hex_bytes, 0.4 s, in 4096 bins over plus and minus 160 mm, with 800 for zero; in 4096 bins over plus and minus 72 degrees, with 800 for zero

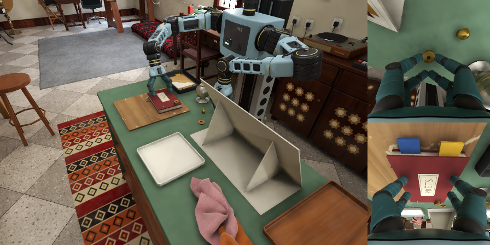R -119 565 979, 19 92 -35, 88 0 48, 79, tips 18 -48 131, 19 48 131, -19 48 132, -19 -48 131. L 182 587 869, -1 100 0, -79 -1 61, 18, tips 18 17 131, 19 -17 131, -19 -7 127, -19 6 127. Base. Camera 621, 0 62 78, 100 0 0

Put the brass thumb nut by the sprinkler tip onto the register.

7FF7FE8018008008004478008008008008008008008008008008008009FDA1C6E680B8052E6F88800800800800800800800800800800800800800800800
